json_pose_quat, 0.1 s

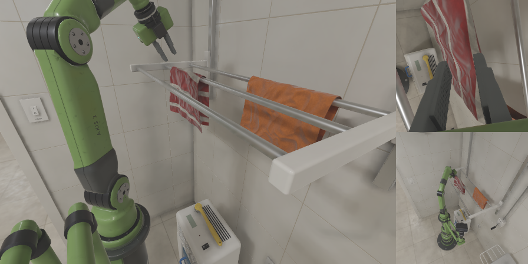R 276 250 1360, 52 31 -80, 84 0 55, 29. Camera 43 -399 1416, 42 78 -46, 88 -47 0
{"arm": {"position": [0.276, 0.250, 1.360], "rotation": [0.094, 0.639, 0.700, 0.304], "gripper": 0.029}}

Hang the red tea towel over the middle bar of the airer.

{"arm": {"position": [0.266, 0.250, 1.392], "gripper": 0.059}}
